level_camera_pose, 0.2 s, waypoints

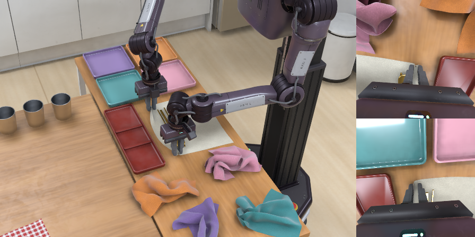R -68 1326 1541, 0 100 0, 91 0 41, 11. L 30 1326 1311, 0 100 0, -91 0 -41, 12. Base. Camera 1339, 2 67 74, 100 -3 0
R483831635500600500591500541011 L508831578500600500409500459012 B500500500

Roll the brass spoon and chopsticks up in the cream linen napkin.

R484832636500600501591500541008 L508832578500600500409500459009
